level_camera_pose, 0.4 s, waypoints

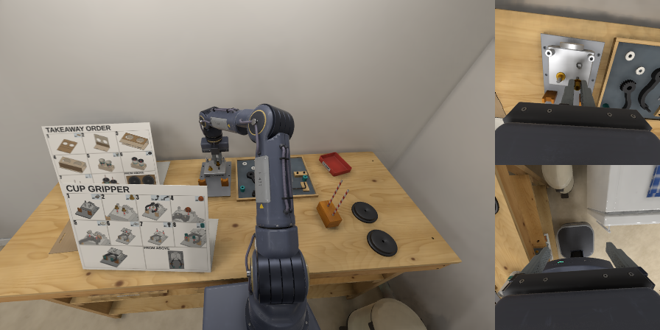R 406 432 -90, 0 100 0, 11 0 -99, 110. L -135 594 620, 0 100 0, 100 0 8, 12. Base. Head 84 45. Camera 686, 0 71 71, 100 0 0
R601608227500600500511500401110 L466648405500600500600500508012 B500500500 E500500

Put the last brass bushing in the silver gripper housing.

R602608227 L466649405500600500600500508000 B500500499 E498500
